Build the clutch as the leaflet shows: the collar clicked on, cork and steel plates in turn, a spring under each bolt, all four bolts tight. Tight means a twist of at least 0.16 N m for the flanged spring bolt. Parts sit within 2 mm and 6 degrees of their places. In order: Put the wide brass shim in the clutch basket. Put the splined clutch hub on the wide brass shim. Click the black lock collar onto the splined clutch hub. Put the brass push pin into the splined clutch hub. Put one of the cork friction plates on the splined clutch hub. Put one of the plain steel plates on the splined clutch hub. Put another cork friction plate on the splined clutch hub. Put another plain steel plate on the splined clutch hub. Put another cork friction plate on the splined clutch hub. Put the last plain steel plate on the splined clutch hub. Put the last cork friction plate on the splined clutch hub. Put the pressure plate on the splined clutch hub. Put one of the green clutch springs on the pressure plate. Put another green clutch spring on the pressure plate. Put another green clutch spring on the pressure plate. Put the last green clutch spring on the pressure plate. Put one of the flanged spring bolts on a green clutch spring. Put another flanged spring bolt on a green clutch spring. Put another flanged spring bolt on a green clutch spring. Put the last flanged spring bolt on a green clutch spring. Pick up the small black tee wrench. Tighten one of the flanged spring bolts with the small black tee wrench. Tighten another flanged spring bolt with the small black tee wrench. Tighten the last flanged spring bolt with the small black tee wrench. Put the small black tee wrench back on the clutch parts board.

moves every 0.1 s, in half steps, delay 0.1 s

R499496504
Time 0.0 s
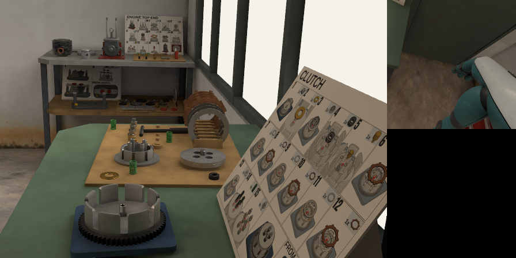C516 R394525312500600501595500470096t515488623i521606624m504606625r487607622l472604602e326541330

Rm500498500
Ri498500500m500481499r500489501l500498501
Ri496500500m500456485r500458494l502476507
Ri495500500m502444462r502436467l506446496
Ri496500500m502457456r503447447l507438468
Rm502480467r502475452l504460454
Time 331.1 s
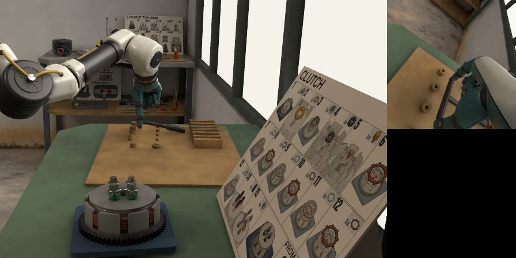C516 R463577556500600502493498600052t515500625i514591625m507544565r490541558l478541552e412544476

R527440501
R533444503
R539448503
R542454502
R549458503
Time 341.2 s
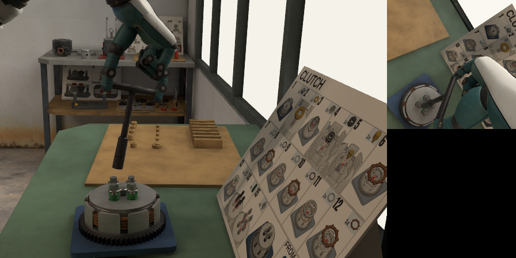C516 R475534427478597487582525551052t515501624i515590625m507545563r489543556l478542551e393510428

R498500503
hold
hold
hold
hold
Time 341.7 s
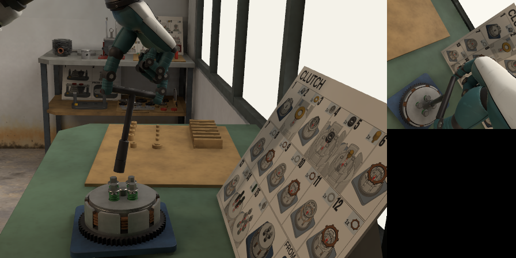C516 R475535427478597487582525551052t515501624i515590625m507545563r489543556l478542551e393510428

hold
R497496500
hold
hold
R499494502
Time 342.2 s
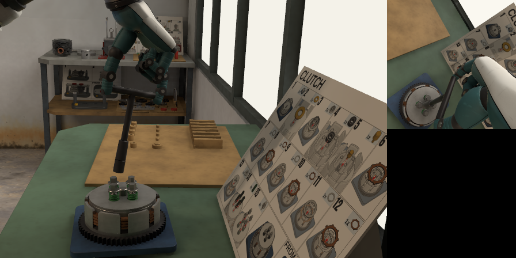C516 R475535427479597487582525551052t515501624i515590625m507545563r489543556l478542551e393510428

hold
hold
hold
R498498503500502500500
R498498503502502501500
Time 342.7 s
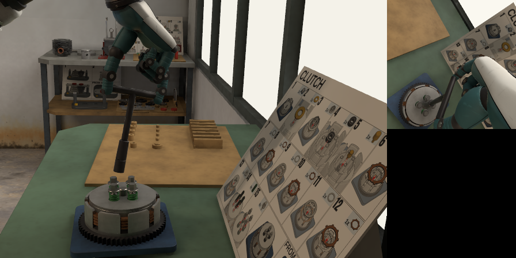C516 R475535427478597487582525551052t515501624i515590625m507545563r489543556l478542551e393510428

R498500503503502502500
R499500502505502504500
R500502503505504504500
R500502503505504504500
R499502504505504504500
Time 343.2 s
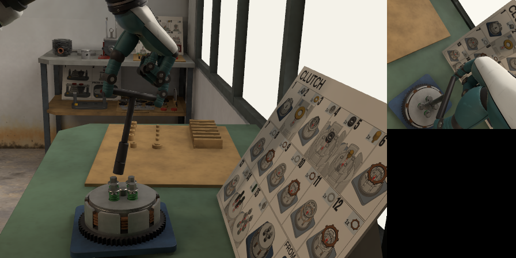C516 R475536428475597492583526550052t515501624i515590625m507545563r489543556l478542551e394509428

hold
R498498503503502502500
R498498503
R499500502
R499500502
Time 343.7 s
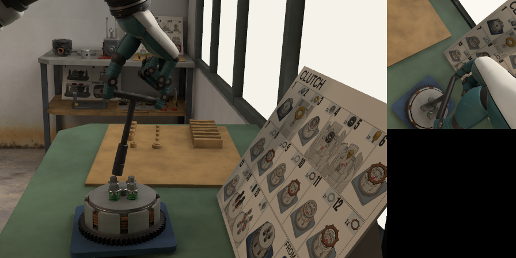C516 R475537428473596494583526549052t515501624i515590625m507545563r489543556l478542551e394508427

R496500502
R496500502
R496502502
hold
R498500503
